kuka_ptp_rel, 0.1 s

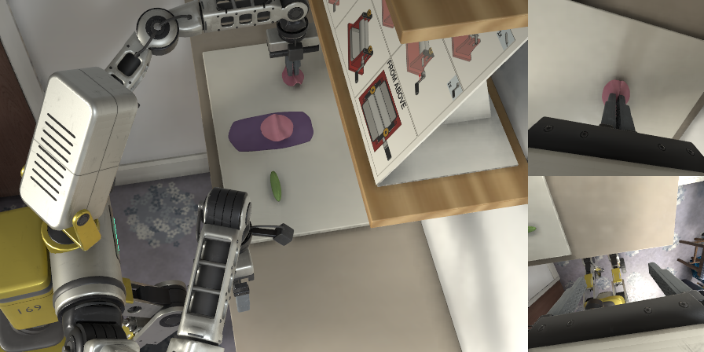R joints 146 44 -101 105 -43 107 -116, 309 -178 1061, 0 0 -100, 0 -100 0, 110. L joints -61 142 47 48 123 -88 -92, 561 400 880, 1 0 -100, 100 -7 1, 4. Torso joints 229. Base. Camera 245 -801 2274, 11 55 -83, 97 -23 -3

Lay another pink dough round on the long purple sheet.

L: PTP_REL {A1 0.26, A2 0.32, A3 0.06, A4 -0.52, A5 0.15, A6 -0.84, A7 -0.14}
L: GRIP(5.0)
